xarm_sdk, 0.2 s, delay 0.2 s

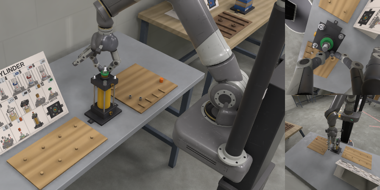R 622 2 218, -1 0 -100, 92 40 -1, 14, tips 0 -21 176, 30 122 159, 0 16 178, -30 121 160. Base. Camera -253 967 1101, 44 -65 -62, -78 -62 10
arm.set_servo_cartesian([621.7, 1.8, 218.2, -179.6, -0.1, 113.5])
arm.set_gripper_position(80)
arm.move_thumb(0.0, -21.4, 175.6)
arm.move_index(30.3, 122.3, 159.2)
arm.move_middle(0.0, 16.3, 177.6)
arm.move_ring(-30.3, 121.4, 159.8)
base.move(0.0, 0.0, 0.0)

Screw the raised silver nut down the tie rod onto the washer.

arm.set_servo_cartesian([620.1, 2.6, 218.7, -179.6, 0.0, 163.6])
arm.set_gripper_position(55)
arm.move_thumb(0.0, -18.9, 175.6)
arm.move_index(30.3, 124.0, 157.7)
arm.move_middle(0.0, 13.5, 177.7)
arm.move_ring(-30.3, 124.3, 156.8)
